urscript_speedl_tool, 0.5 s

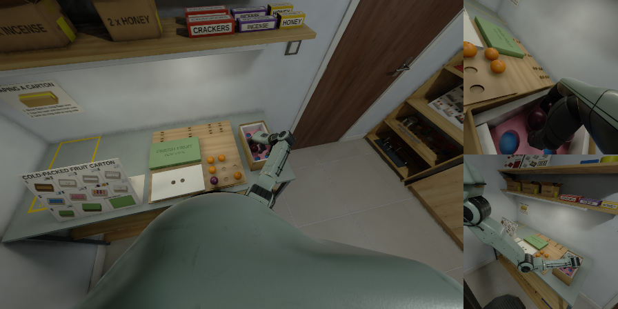R 148 807 571, -9 99 10, -68 -14 72, 38, tips 19 17 149, 19 95 150, 8 53 89, -13 48 80. Base. Head -12 57. Camera 890, 0 84 54, 100 0 0

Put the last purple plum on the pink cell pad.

speedl(in_tool([-0.001, 0.013, -0.089, 0.00, 0.00, 0.00]), a=5)
rq_move(171)
set_thumb([0.000, 0.000, 0.000])
set_index([0.000, 0.000, 0.000])
set_middle([0.000, 0.000, 0.000])
set_ring([0.000, 0.000, 0.000])
set_base([0.000, 0.000, 0.000])
set_head([0.00, 0.00])
